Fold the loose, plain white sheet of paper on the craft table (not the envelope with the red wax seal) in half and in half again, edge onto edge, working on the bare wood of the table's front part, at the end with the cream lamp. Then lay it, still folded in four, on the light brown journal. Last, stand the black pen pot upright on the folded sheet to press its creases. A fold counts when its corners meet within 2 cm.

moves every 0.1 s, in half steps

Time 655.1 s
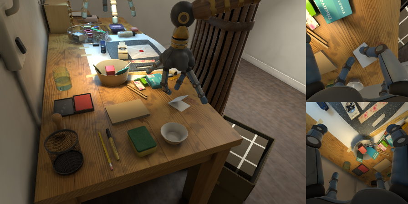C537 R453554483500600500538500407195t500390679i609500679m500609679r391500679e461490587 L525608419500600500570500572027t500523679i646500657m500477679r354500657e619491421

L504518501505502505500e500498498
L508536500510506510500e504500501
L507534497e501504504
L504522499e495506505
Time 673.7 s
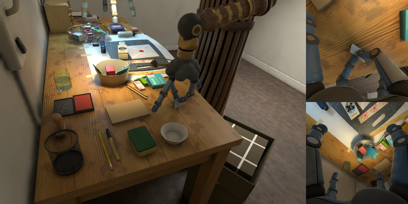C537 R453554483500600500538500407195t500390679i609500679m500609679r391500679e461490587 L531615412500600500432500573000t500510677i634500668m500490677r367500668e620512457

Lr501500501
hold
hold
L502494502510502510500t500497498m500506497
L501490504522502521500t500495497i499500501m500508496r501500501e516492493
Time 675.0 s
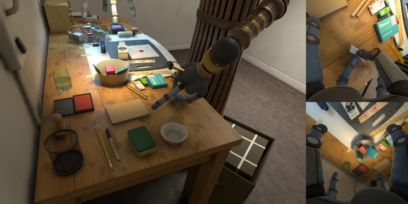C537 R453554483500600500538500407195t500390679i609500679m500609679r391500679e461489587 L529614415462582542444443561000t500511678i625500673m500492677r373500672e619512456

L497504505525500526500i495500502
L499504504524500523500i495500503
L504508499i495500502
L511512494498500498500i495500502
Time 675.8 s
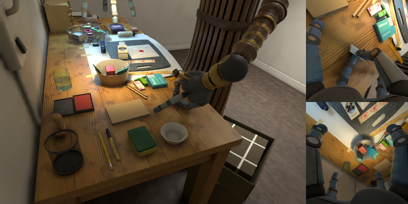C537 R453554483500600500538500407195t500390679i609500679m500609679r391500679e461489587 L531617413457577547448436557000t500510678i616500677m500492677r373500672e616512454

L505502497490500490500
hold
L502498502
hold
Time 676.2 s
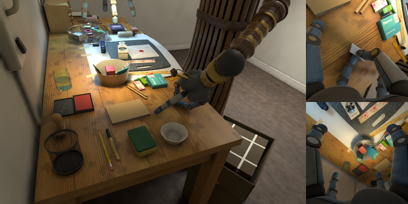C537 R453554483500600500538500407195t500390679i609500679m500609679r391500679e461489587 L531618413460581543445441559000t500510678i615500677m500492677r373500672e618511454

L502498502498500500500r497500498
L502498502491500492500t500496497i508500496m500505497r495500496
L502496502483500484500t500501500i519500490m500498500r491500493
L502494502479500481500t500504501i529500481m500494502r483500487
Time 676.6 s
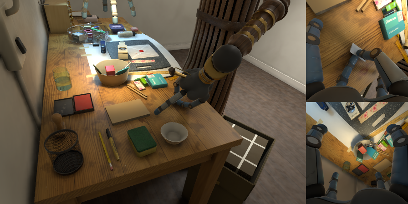C537 R453554483500600500538500407195t500390679i609500679m500609679r391500679e461489587 L532618412465586538442449563000t500511678i623500674m500492677r372500672e620511455

L502494500479500481500t500505501m501492502r483500487
L502496500479500483500t500507501m501491502
L502496500481500484500t500503500m500496501r492500493
L502498502481500484500t500503500i502500498m500497500
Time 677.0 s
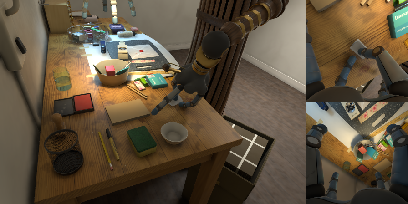C537 R453554483500600500538500407195t500390679i609500679m500609679r391500679e461489587 L532618411477594524436467569015t500517679i645500658m500483679r356500659e622510456

L499500504481502484500m500499500r498500498
L499500504483500484500
L499500504483500482500t500502500m500498500e491502492
L499502504480500479500r498500498
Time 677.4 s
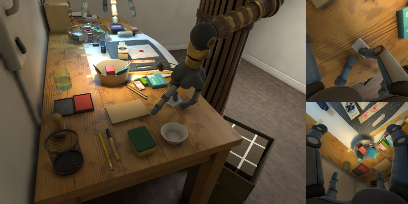C537 R453554483500600500538500407195t500390679i609500679m500609679r391500679e461490587 L533618411490599511433485573017t500519679i646500657m500482679r356500660e622511456

L499502504478500479500t500502500m500497500
L500500502481500484500
L502500502488500491500
L503500503495500495500
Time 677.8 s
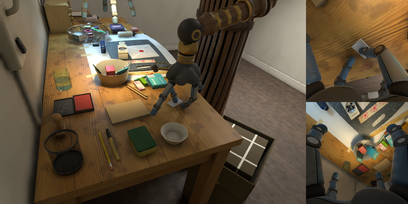C537 R453554483500600500538500407195t500390679i609500679m500609679r391500679e461490587 L533619411501600498432502573021t500520678i646500657m500479678r356500660e619512456

Lt500501501
hold
Lt500502501
L502498500
L502492500
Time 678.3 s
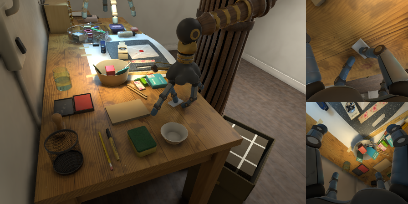C537 R453554483500600500538500407195t500390679i609500679m500609679r391500679e461490587 L533619411503600498432504573022t500521679i646500657m500479679r356500660e619512456

L504486499
L507480497
L507474497e510492490
L502468498502502502500t500499500
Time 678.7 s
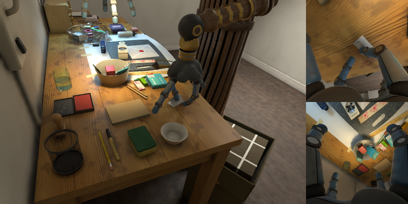C537 R453554483500600500538500407195t500390679i609500679m500609679r391500679e461490587 L534615410503600497432504573023t500522679i646500657m500479679r356500660e621511455

L500466502505508505500
L500476502505544503500e517478461
L500490502502582500500e516460426
L500498500500598500500e511450410
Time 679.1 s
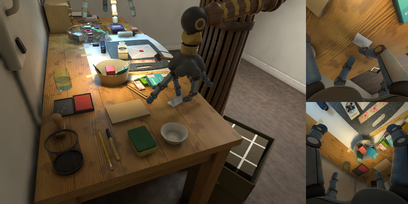C537 R453554483500600500538500407195t500390679i609500679m500609679r391500679e461490587 L534610410500600499460501592022t500521679i646500657m500479679r356500660e625505446

L502500500502602500500
L502498502502602500500e499444410
L502496502502600502500
L501498504502600500500e482440412
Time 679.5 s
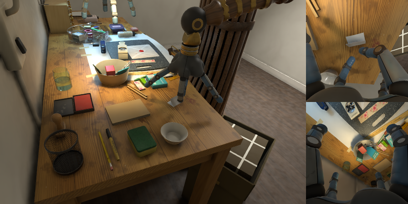C537 R453554483500600500538500407195t500390679i609500679m500609679r391500679e461490587 L534610410500600499537501593022t500521679i646500657m500479679r356500660e626493427

L502498502502594500500
L500496500502556500500
L502498502500518500500
L501498504
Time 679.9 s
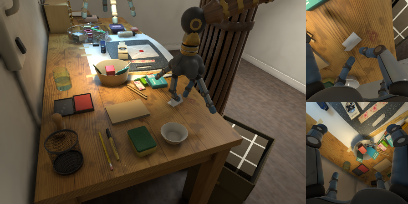C537 R453554483500600500538500407195t500390679i609500679m500609679r391500679e461490587 L534610410500600500574500567022t500521679i646500657m500479679r356500660e623485416

hold
L502500502502498502500
L499512506507498506500
L498524512510498510500e499506506
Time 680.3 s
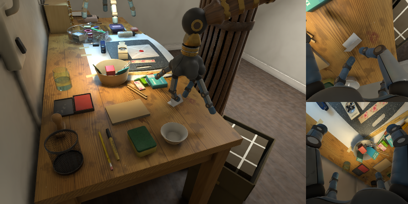C537 R453554483500600500538500407195t500390679i609500679m500609679r391500679e461490587 L533611410498600502574500567022t500521679i646500657m500479679r356500660e623486417

L498528512
L496526511502500502500
L496520511
L496514507
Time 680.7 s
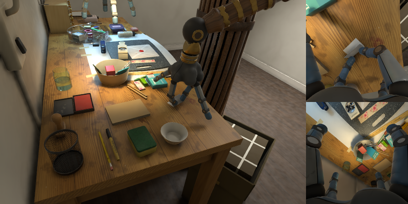C537 R453554483500600500538500407195t500390679i609500679m500609679r391500679e461490587 L532617412495600505574500568022t500521679i646500657m500479679r356500660e621488419

L499510504
L499506504
L499506504
L499508504
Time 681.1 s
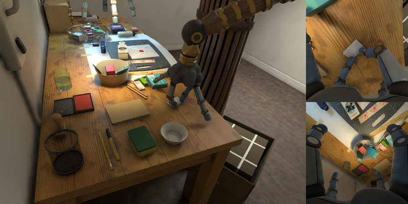C537 R453554483500600500538500407195t500390679i609500679m500609679r391500679e461490587 L532619413495600505574500568022t500520679i646500657m500479678r356500660e621489419

Lt500501500
hold
Lm500500501
hold
Lr498500498
Li498500502m500501500r499500499
Lt500499500i497500503
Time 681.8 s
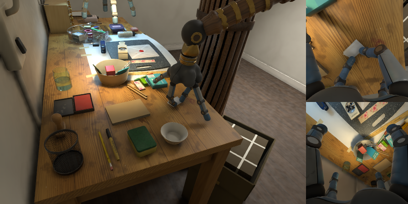C537 R453554483500600500538500407195t500390679i609500679m500609679r391500679e461490587 L532619413495600505574500568022t500521678i645500658m500480678r357500660e620489419

L502496502r499500499
L502486502r498500498
L502482500t500501500m500499500r497500497
L502482502t500502500i502500498m500497500r496500496
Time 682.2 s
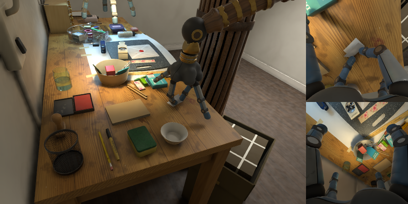C537 R453554483500600500538500407195t500390679i609500679m500609679r391500679e461490587 L532617413495600505574500568021t500521678i643500660m500480678r358500661e622488419

L503482503t500505500i503500497m500494500r495500496
L504484501
L502490500
hold
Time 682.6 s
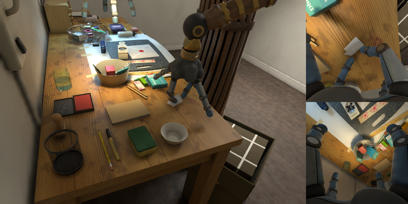C537 R453554483500600500538500407195t500390679i609500679m500609679r391500679e461490587 L532614413495600505574500568031t500525678i646500657m500475678r354500658e623487419

hold
L502510500500498500500
L504520501e487506501
L501518504
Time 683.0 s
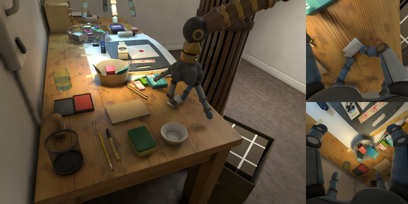C537 R453554483500600500538500407195t500390679i609500679m500609679r391500679e461490587 L532617412495600505573500568031t500525678i646500657m500474678r354500657e622488419

L496514507
L494512507
L497510505
L501508504
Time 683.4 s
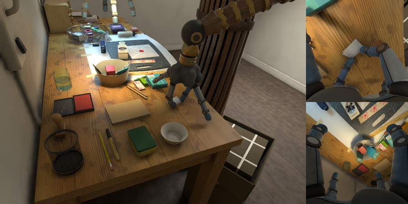C537 R453554483500600500538500407195t500390679i609500679m500609679r391500679e461489587 L532619413495600505573500568031t500525678i646500657m500474678r354500657e620489420

Lr501500500
Li498500502r502500502
Li497500503r503500502
Lr503500503
Li497500502
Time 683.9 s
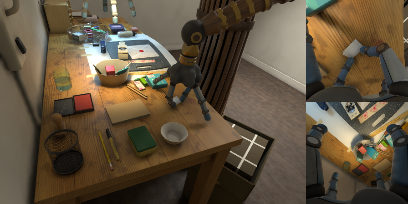C537 R453554483500600500538500407195t500390679i609500679m500609679r391500679e461489587 L532619413495600505573500568031t500525678i644500659m500474678r357500660e620489420

hold
hold
L502496502
L502486502
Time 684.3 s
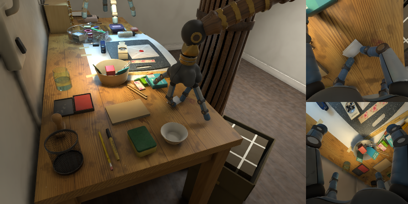C537 R453554483500600500538500407195t500390679i609500679m500609679r391500679e461490587 L532619413495600505573500568032t500525678i642500661m500474678r358500661e620489420

L502480500i500500501
L502480500m500501500
L502482502i504500497m500500501r496500497
L502484502
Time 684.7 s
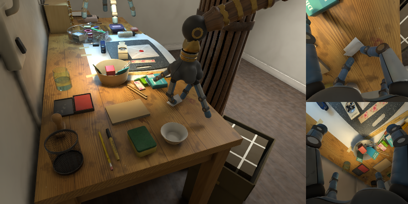C537 R453554483500600500538500407195t500390679i609500679m500609679r391500679e461490587 L532615413495600505573500568032t500526678i643500660m500474679r357500660e622488419

hold
L502496500
hold
hold
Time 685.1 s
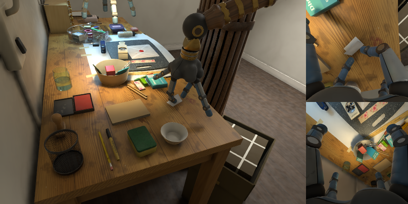C537 R453554483500600500538500407195t500390679i609500679m500609679r391500679e461490587 L532614413495600505573500568032t500526678i645500658m500474679r355500659e623487419

L502500502t500498500m500503499
L502502502t500500501i500500499r499500499
L502502502t500501500i499500500r500500499
L502502500t500496500i501500499m500505500r498500498
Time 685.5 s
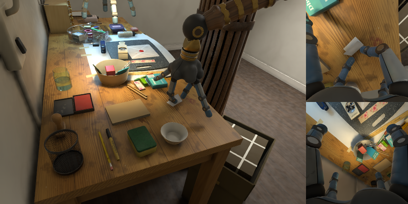C537 R453554483500600500538500407195t500390679i609500679m500609679r391500679e461490587 L532615413495600505573500568029t500526679i641500662m500476679r357500661e623488419

Lt500495500
L500502502t500493500m500505500r496500496
L500502502t500495500m500505500
Lt500495500m500505500
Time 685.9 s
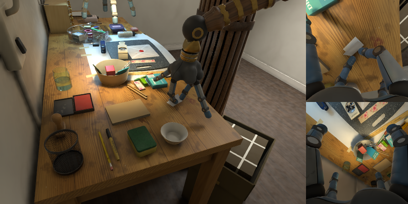C537 R453554483500600500538500407195t500390679i609500679m500609679r391500679e461490587 L532616412495600505573500568016t500518679i644500660m500482679r358500661e622488419

L502500500t500495500m500505500e493498494
L502504502t500495500m500506500e491500494
L499510504t500495500m500506500
L497514505t500495500m500506500
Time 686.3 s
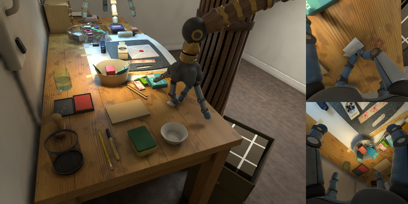C537 R453554483500600500538500407195t500390679i609500679m500609679r391500679e461490587 L532618413495600505573500568004t500512679i644500660m500488680r359500662e621488419

L497512505t500495500m500506499
L499508506t500495500m500507501
L499506504t500495500m500507501
L501510504t500493500
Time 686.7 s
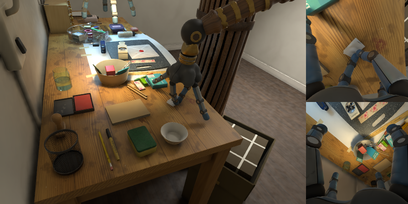C537 R453554483500600500538500407195t500390679i609500679m500609679r391500679e461490587 L531618413495600505573501568000t500509681i644500660m499495681r359500662e620489419

Lt500496498i502500498m501504499r496500496
Lt500495497i501500499m501504498r497500497
L501514504
Li501500499r497500497
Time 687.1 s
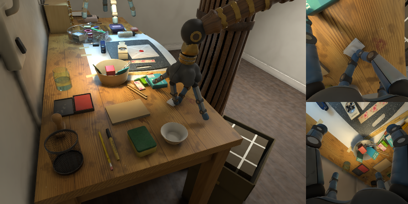C537 R453554483500600500538500407195t500390679i609500679m500609679r391500679e461490587 L531618413495600504573501568000t500509681i642500661m499495681r361500664e620489419

Li501500499
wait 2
L503504505t500495497i503500497m501503499r497500497
L505494505t500496497i504500496m501501499
L503490505t500503498i505500496m501493499
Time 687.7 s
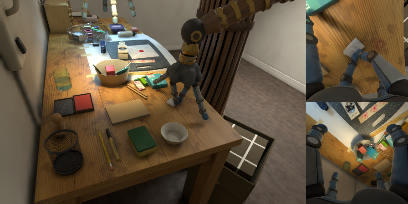C537 R453555483500600500538500407195t500390679i609500679m500609679r391500679e461490587 L531618413495600505573500568000t500510681i641500662m499494682r363500665e621489419

L502488502t500498498i503500497m501495499r495500496
L502486502t500503499i503500497m501493498
L502488502t500500499i505500496m500498499
L502490502t500506500i503500497m500494499r495500496
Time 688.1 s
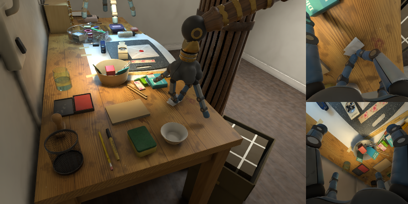C537 R453554483500600500538500407195t500390679i609500679m500609679r391500679e461490587 L531616413495600505573500568003t500511679i640500663m500489680r361500664e622488419

L502490500t500510500m500490499r495500496
Lt500512500i505500496m500488499r495500496
Li503500497r495500496
Li503500497
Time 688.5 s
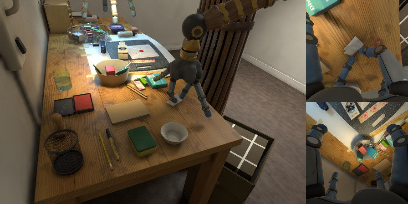C537 R453554483500600500538500407195t500390679i609500679m500609679r391500679e461490587 L531615413495600505573500568024t500522679i641500662m500479678r356500659e622488419

Li505500496
Lt500498500m500502500
L499506504t500499500i506500495m500501500r499500499
L499514506t500498500i504500496r498500498
